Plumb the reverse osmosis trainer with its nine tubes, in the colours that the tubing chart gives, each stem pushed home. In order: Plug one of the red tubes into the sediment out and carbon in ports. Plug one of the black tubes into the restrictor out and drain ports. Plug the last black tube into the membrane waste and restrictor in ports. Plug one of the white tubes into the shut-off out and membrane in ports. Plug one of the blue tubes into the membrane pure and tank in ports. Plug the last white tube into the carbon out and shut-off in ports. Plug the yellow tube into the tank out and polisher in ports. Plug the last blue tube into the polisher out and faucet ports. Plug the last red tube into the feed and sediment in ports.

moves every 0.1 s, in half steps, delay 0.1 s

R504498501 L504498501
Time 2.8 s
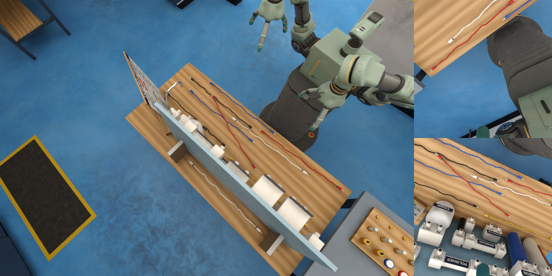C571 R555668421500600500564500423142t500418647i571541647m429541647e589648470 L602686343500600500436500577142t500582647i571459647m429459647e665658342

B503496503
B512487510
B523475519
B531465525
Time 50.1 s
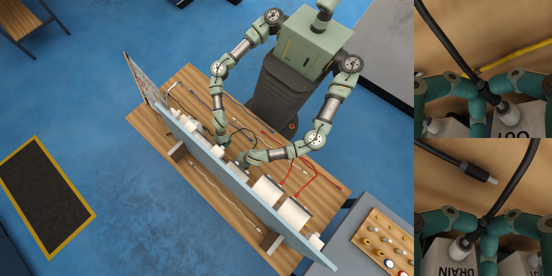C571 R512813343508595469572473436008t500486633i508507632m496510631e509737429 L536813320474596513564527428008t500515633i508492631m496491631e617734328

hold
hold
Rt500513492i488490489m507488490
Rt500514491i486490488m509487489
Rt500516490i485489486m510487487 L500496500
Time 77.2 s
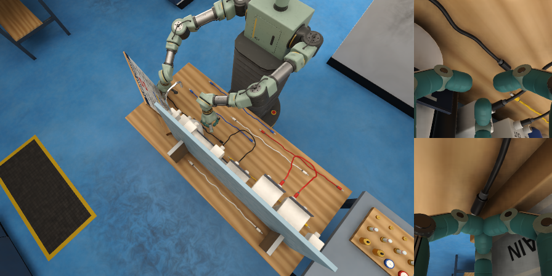C571 R410817449469594512416479450000t500495633i507504632m495504633e454731501 L495800371512595472580507559024t500520633i518490633m483490633e554716379

hold
Ri484490485
hold
hold
R504482501t500513489i484490486m517489484
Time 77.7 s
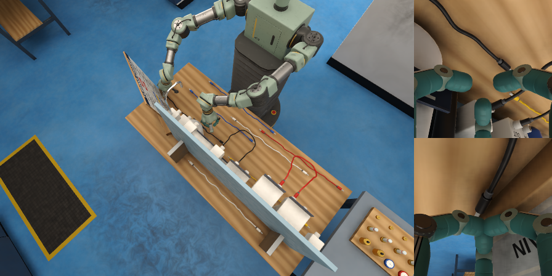C571 R410817449469594512416479450000t500495633i507504632m495504633e454731501 L496800371512595472580507559024t500520633i518490633m483490633e554716379

R504470501t500506493i491494491m510493490
R504468501t500494498i502501498m497501497
Rt500486500i510505501m489506500
Rt500487501i510506502m488506501
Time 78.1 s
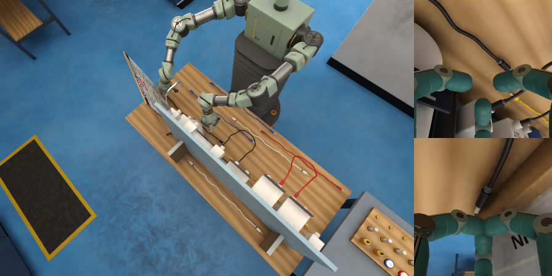C571 R411813449469594512416479450000t500492632i507504630m493504631e453728502 L496800371512595472580507559024t500520633i518490633m483490633e554716379

Rt500491501
hold
Ri502501500
hold
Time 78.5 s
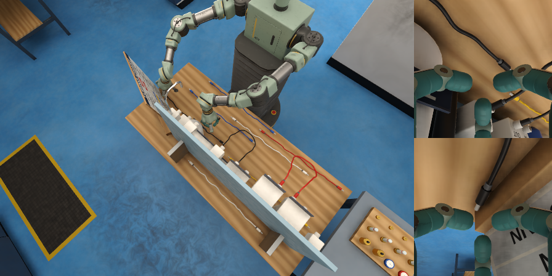C571 R411813449469594512416479450023t500480633i517510633m483510633e453728502 L496800371512595472580507559024t500520633i518490633m483490633e554716379

hold
R499520496504500499500
R493544490508500497500
R493566487510500496500
R494570489508500497500
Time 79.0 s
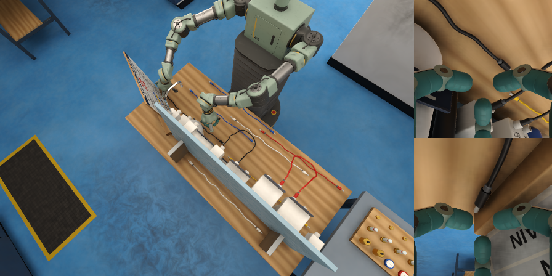C571 R410817448470594514416481449023t500480633i517510632m483510633e455732497 L496800371512595472580507559024t500520633i518490633m483490633e554716379

R497566497
R497570506i508504507m501502500
R496568510i512504509
Ri515505511m502503501
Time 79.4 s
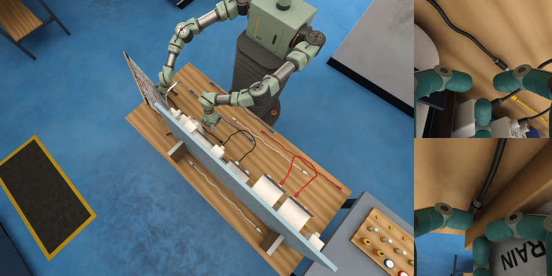C571 R410819445469594512417479449018t500480633i507507625m481508632e457735494 L498799372511595472580508559024t500520633i518490633m483490633e553717379

R490510499501500499500i518506512m503503501
Ri520506514
Ri522507514m504504502
Ri523510515
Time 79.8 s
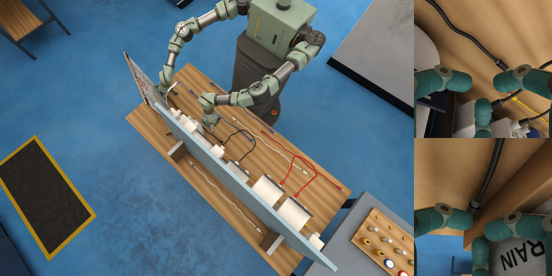C571 R409819445469595509417477449016t500480633i509504626m483505631e456734497 L496800371512595472581507559024t500520633i518490633m483490633e553717380

Ri525512515m501507503
R499512499i526514515m500508503
Ri527516515m500509503
R501512499i529517515m499510502
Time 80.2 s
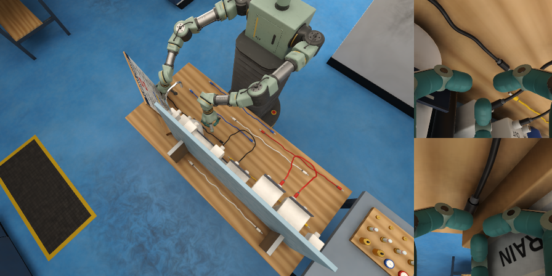C571 R409818446469594510417478449015t500480633i510503627m484505632e456734497 L496800371511595472580507559024t500520633i518490633m483490633e553717379

R501510499i530519515m499511502
R501510499i531519515m499512502
R501508499i532520514m498512502
R501508499i532520514
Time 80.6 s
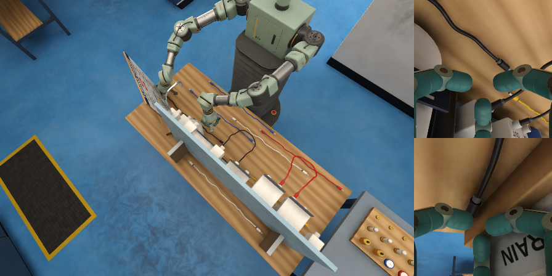C571 R409818446469595511417479449017t500480633i511506629m485508633e456733497 L496800371512595472580507559024t500520633i518490633m483490633e553717379

R500506497i533520513
R500506497m496510502
R500506497i532519512m496509501
Rt500506500i507504507m503499500
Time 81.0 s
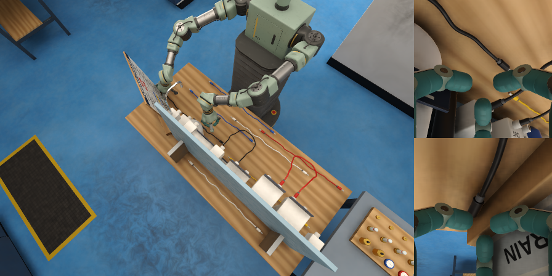C571 R410818447469595511417479449022t500480633i515509630m485511633e455733498 L496800371512595472580507559024t500520633i518490633m483490633e554717379

Ri501500504m503496500
Ri499499502
R501508499t500504500i499500503m504497500
Rt500504500i499500504m505498500
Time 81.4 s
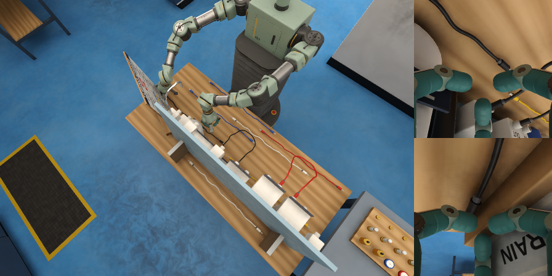C571 R409818445469595511417479449012t500486633i512506629m486506632e455733497 L496800371512595472580507559024t500520633i518490633m483490633e554717379

Rt500504500m505499500
Rt500504500i500500504m505498500
Rt500505500i500500504m505498500
Rt500505500i499500504m504497500
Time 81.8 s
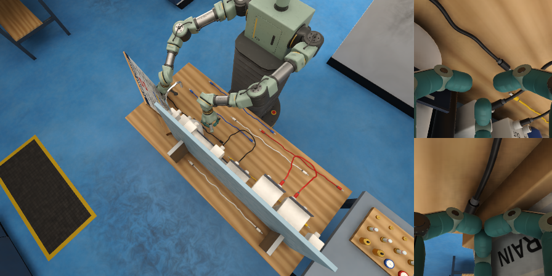C571 R409818445469595511417479449003t500491633i509505629m492505633e455733497 L496800371512595472580507559024t500520633i518490633m483490633e554716379

Rt500504500i499500503m504497500
Ri498499503
Ri498499502
R503504506i497499502
R503498506
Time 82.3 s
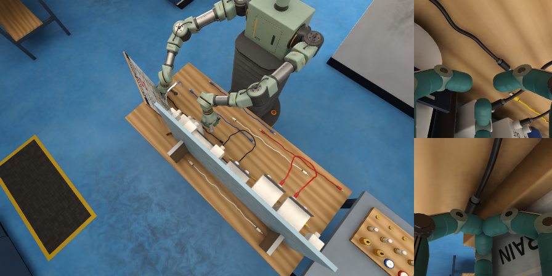C571 R409818445469594511417479449000t500493634i507504631m493504634e455733497 L496800371512595472580507559024t500520633i518490633m483490633e554716379

R504492513i497498501
R509490523500500500500t500504497i499499499m504497497
R512490525t500509494i493496495m510494492
Rt500513490i488493489m515491486
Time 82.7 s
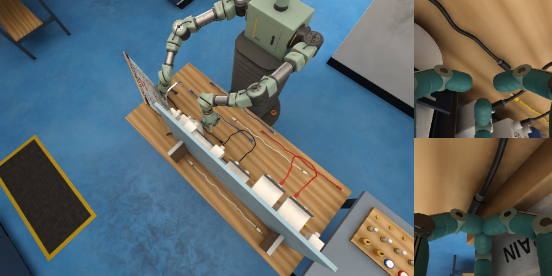C571 R410817448470595511417479449000t500493634i507504632m493504634e455732500 L495801371512595472580507559024t500520633i518490633m483490633e554716379

R509492508t500516487i484491485m519488481
hold
Rm518489483
Ri484490485
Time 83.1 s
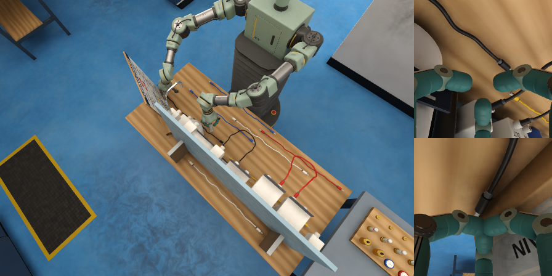C571 R410817449469595511417479449000t500495633i506504632m495504633e454731502 L496800371512595472580507559024t500520633i518490633m483490633e554716379

hold
R504490501t500512490i485491487m516490485
R504476501t500503494i494496493m506495492
R503468500t500490500i506503499m493502498
R503472500t500486500i511506501m488506500
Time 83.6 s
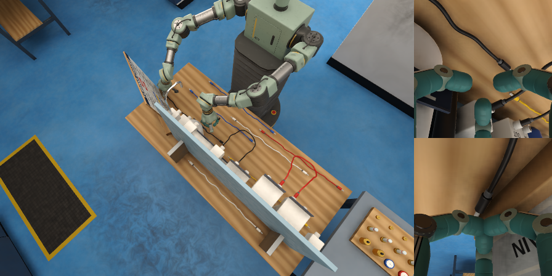C571 R410815449469595511417479449000t500494632i507504631m495504632e454730502 L496800371512595472580507559024t500520633i518490633m483490633e554716379

Rt500488501
hold
hold
hold
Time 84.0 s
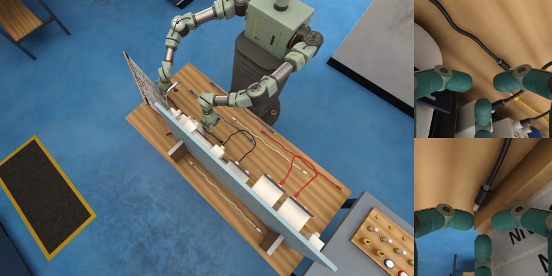C571 R410813449469595511417479449023t500481633i517510633m483510633e453729503 L496800371512595472580507559024t500520633i518490633m483490633e554716379

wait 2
R523496500
R541496492501500499500
R559496468506500494500
R566498441510500490500
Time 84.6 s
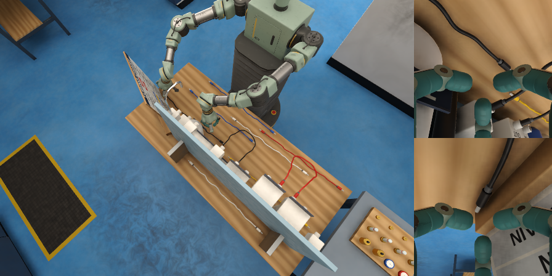C571 R414813448470595511417480449024t500480633i517510633m483510633e453729502 L496800371512595472580507559024t500520633i518490633m483490633e554716379

R562500413515500487500
R554504399517500486500
R547508406515500487500
R540512427511500489500
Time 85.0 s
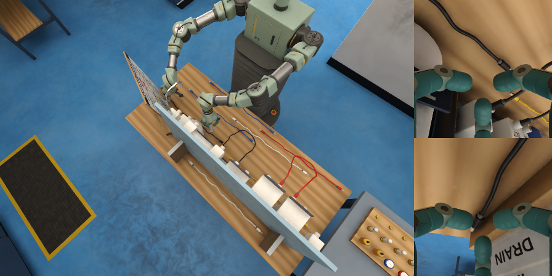C571 R422814435476595519416489447024t500480633i517510633m483510633e459731484 L496800371512595472580507559024t500520633i518490633m483490633e554716379

R531510457
hold
hold
hold
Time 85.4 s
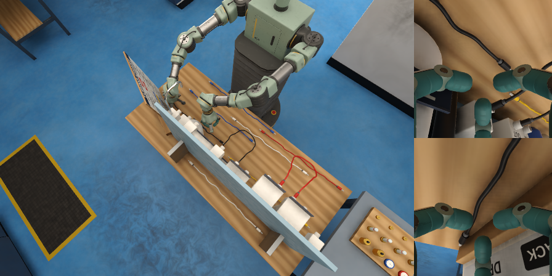C571 R426816428480596522415495447024t500480633i517510633m483510633e463733476 L496800371512595472580507559024t500520633i518490633m483490633e554716379

hold
hold
R503514500
R503530500
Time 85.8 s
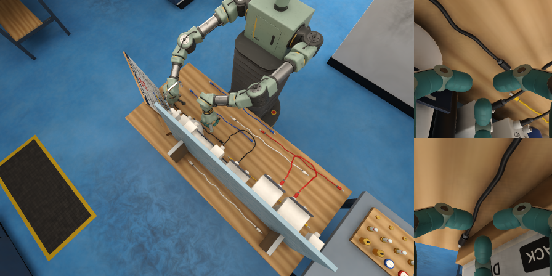C571 R426816428480596522415495447024t500480633i517510633m483510633e464734476 L496800371512595472580507559024t500520633i518490633m483490633e554716379

R503542500
R503542500
R503534500
R504526501
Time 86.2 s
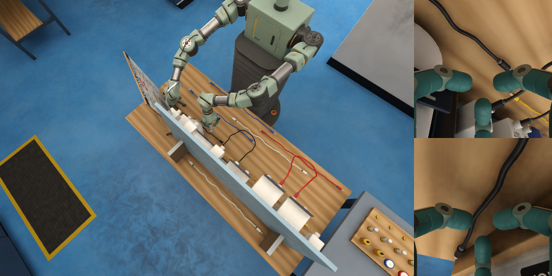C571 R426823428481596522415495447024t500480633i517510633m483510633e467739473 L496800371512595472580507559024t500520633i518490633m483490633e554716379

R504514504
R507508507
R516502513
R523498519e486492520
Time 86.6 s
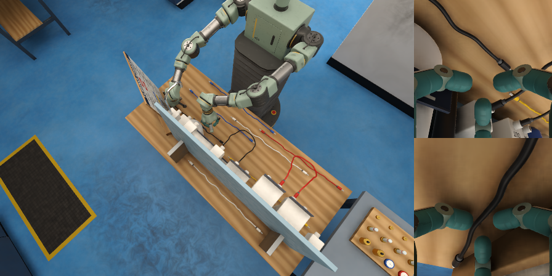C571 R427826428480596522415495447023t500480633i517510633m483510633e468740473 L496800371512595472580507559024t500520633i518490633m483490633e554716379

R536498529
R544496538
R553498543
R554496547
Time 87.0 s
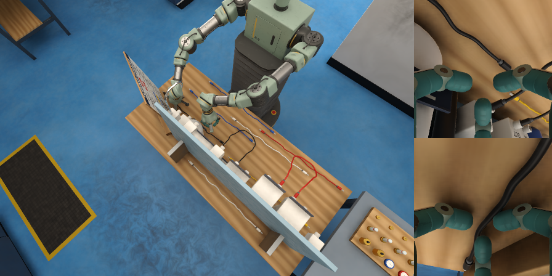C571 R432826433480596522415494447023t500480633i517510632m483510633e463737481 L496800371512595472580507559024t500520633i518490633m483490633e554716379

R556496546
R552496545
R547498538
R539494532i501499500
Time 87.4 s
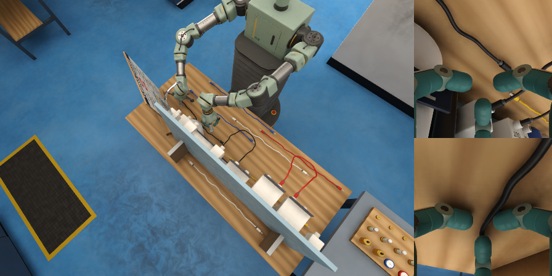C571 R440826439480596522415494447023t500480633i517510633m483510633e459736489 L496800371512595472580507559024t500520633i518490633m483490633e554716379

R526484519
R513468510
R499448504
R486432509500496500500i500501500
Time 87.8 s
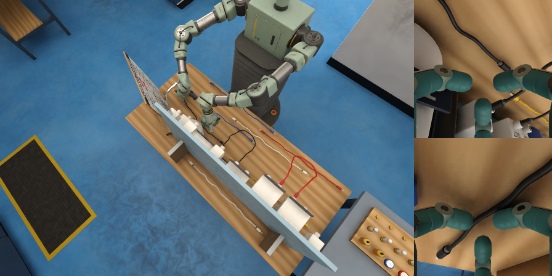C571 R443822442480596522415495447023t500480633i518509633m483510633e457733492 L496800371512595472580507559024t500520633i518490633m483490633e554716379

R465432522500486500500
R444442540500476500500
R429460553499466501500
R422474558499464501500
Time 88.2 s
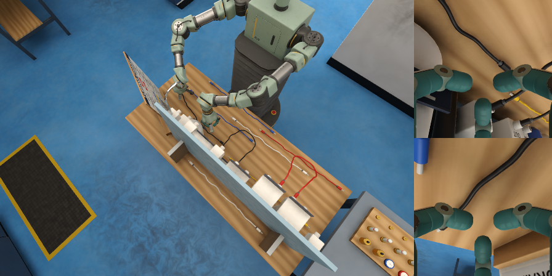C571 R435813446478596519421494439024t500480633i518510633m483510633e454728500 L496800371512595472580507559024t500520633i518490633m483490633e554716379

R426484553500466503500
R438490546500474503500
R461492532500482503500
hold
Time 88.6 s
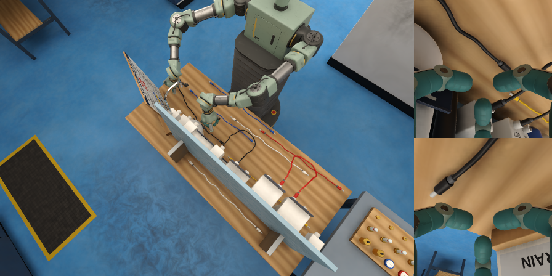C571 R425812454474595515432493427024t500480633i518510633m483510633e452727509 L496800371512595472580507559024t500520633i518490633m483490633e554716379

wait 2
R503496500500500500500
hold
R504498501500502500500
R510506510500514500500
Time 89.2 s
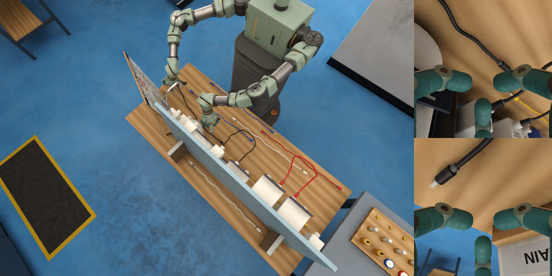C571 R424811455474595515433493426024t500480633i518510633m483510633e452727510 L496800371512595472580507559024t500520633i518490633m483490633e554716379

R519514521500528500500
R523522528500540500500
R525522532500546500500e501506493
R525524532500548500500
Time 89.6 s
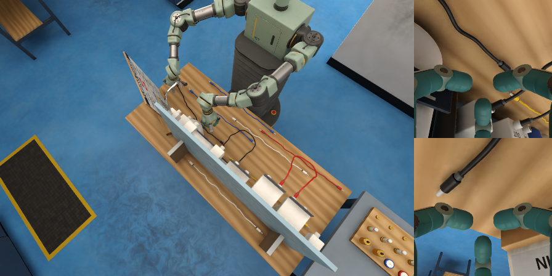C571 R426814458476595518423493436024t500480633i518510633m483510633e452728510 L496800371512595472580507559024t500520633i518490633m483490633e554716379

R525526532500546500500
R525536532500536500500
R523548531500524500500
R516548521
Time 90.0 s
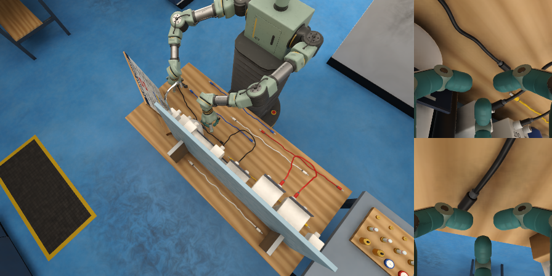C571 R430819463481595523411493455024t500480633i518510633m483510633e453730511 L496800371512595472580507559024t500520633i518490633m483490633e554716379

R511542511
R507526504
hold
hold
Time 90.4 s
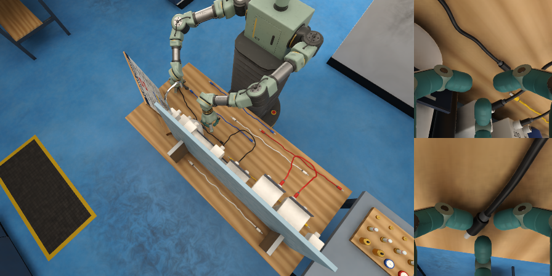C571 R431826465482596524409493459023t500480633i517510632m483510633e454733510 L496800371512595472580507559024t500520633i518490633m483490633e554716379

hold
hold
Rt500504500i499498502m504498500
Rt500505500i498498502
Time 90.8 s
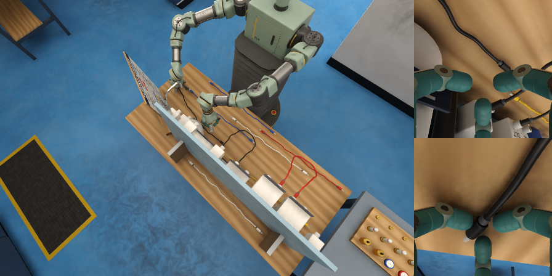C571 R431826464482596523409493459022t500481633i516510631m484510633e454733510 L496800371512595472580507559024t500520633i518490633m483490633e554716379

Rt500505500m504497500
Rt500499499i497497501m500500499
Rt500502498i499498499m503497497
Rt500507495i493495495m510493493
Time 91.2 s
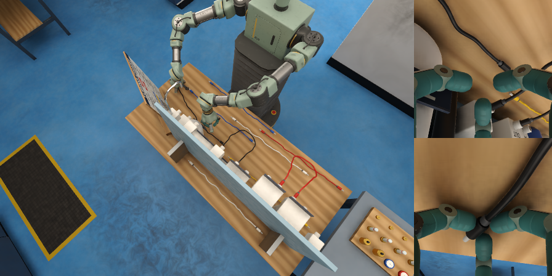C571 R431826464482596523409493459016t500483633i512508632m486509632e454733510 L496800371512595472580507559024t500520633i518490633m483490633e554716379

Rt500513492i488492490m515490488
R501490501t500513492i487491490m515489488
R503480500t500512493i489492491m511490490
R503466500t500510495i493493494m506492494
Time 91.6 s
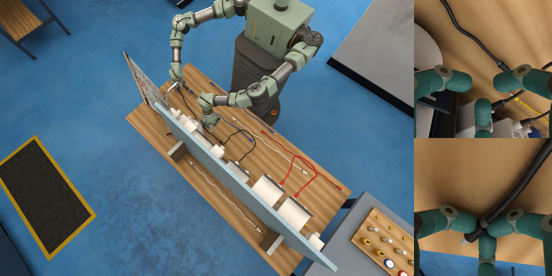C571 R431826465482596524409493459009t500485631i509508630m495509629e453733511 L496800371512595472580507559024t500520633i518490633m483490633e554716379

R503454500i493493494
R503444500i492493494m504491495
R503440500
R503452500
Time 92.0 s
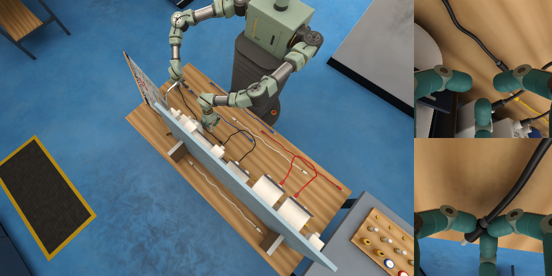C571 R431818465482596523409493459009t500485632i509508630m495509630e452729513 L496800371512595472580507559024t500520633i518490633m483490633e554716379

hold
Rt500511494m505491494
hold
hold
